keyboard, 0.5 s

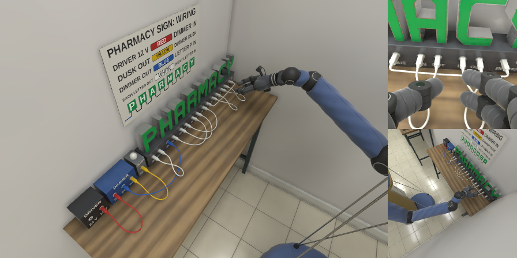R 251 671 948, -68 58 46, 56 0 83, 22, tips 0 -24 176, 15 21 178, -15 21 178. Base. Camera 1608, 1 72 69, 100 -1 0

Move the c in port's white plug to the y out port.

> f9 w3 i2 j3 x9 thumb 0 7 -2 index 0 -7 -2 middle 0 -7 -2
